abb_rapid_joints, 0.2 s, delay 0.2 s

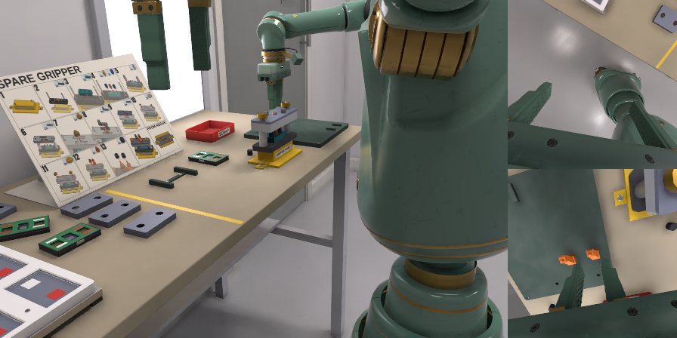R joints 77 83 -74 104 -125 102 4, 419 -478 93, -1 0 -100, 28 96 0, 25. L joints 16 131 11 125 162 -96 62, 338 334 323, 0 0 -100, 0 -100 0, 110. Torso joints 284. Base. Camera 118 826 400, 26 -90 -35, -96 -26 -4
T_ROB_R: MoveAbsJ [76.7,83.5,-73.8,103.6,-125.5,101.8,4.4], vmax, fine, tool0;
T_ROB_R: g_MoveTo 25.4;
T_ROB_L: MoveAbsJ [16.1,131.3,10.7,125.4,162.5,-95.6,61.9], vmax, fine, tool0;
T_ROB_L: g_MoveTo 110.0;
Set_torso [283.8];
Set_base [0.0,0.0,0.0];

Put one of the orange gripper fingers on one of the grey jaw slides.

T_ROB_R: MoveAbsJ [74.6,83.5,-74.4,102.9,-124.4,97.8,4.5], vmax, fine, tool0;
T_ROB_L: MoveAbsJ [16.0,131.3,10.8,125.4,162.5,-95.6,61.9], vmax, fine, tool0;
Set_base [0.0,0.1,0.0];
